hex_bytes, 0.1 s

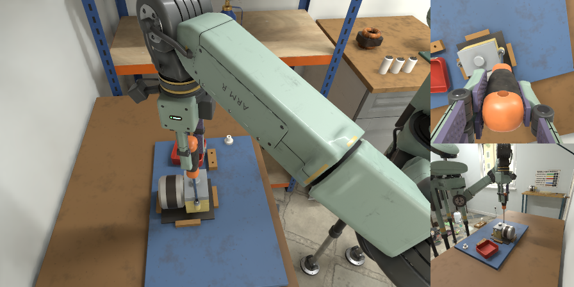R -48 380 334, 0 100 0, -20 0 -98, 31. Camera 632, 0 73 69, 100 0 0

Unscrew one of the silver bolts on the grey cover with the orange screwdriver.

80080F8007FD7FF53FD41
